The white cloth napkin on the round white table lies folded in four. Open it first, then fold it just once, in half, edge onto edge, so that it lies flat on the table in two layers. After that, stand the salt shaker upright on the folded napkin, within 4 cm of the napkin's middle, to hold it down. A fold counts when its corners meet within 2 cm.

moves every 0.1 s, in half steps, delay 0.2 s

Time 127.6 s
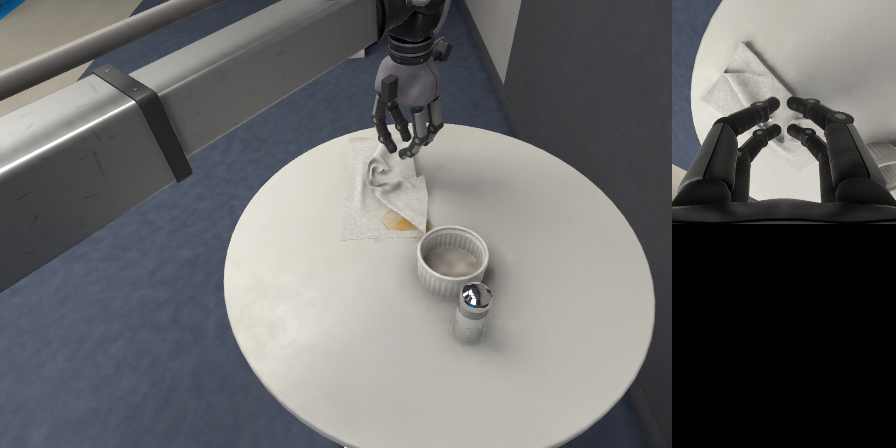C548 R517609390498600502571503430007t518488647i518511647m482511647r482489647e501547370

R500506500
R500506500
R500508500
R500508500
R500510500
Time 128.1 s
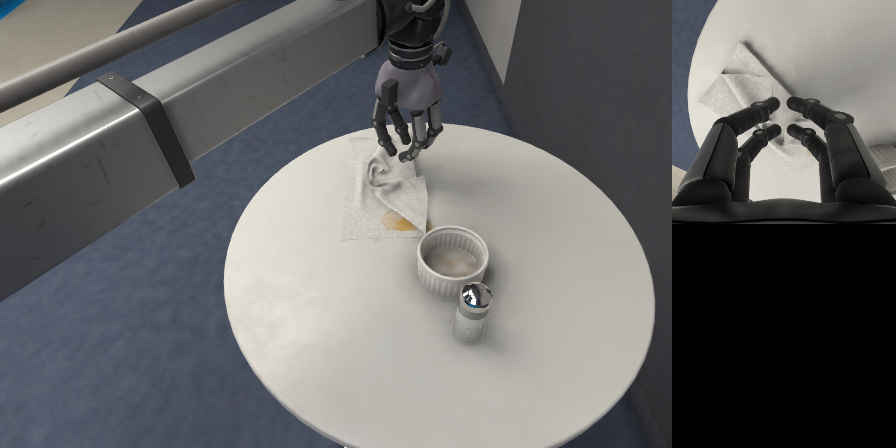C548 R517610390498600502571503430007t518488647i518511647m482511647r482489647e501549370

R500510500
R500510500
R500510500
R500510500
R500510500
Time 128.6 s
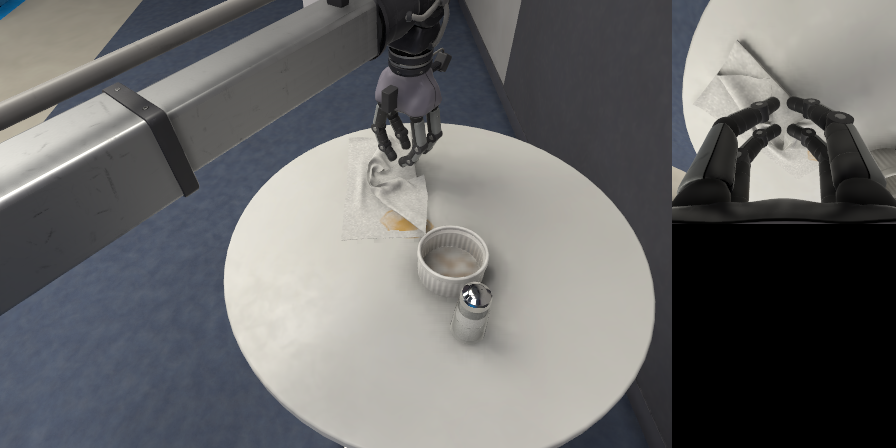C548 R517613390498600502571503430007t518488647i518511647m482511647r482489647e501552370

R500510500
R500510500
R500510500
R500510500
R500510500
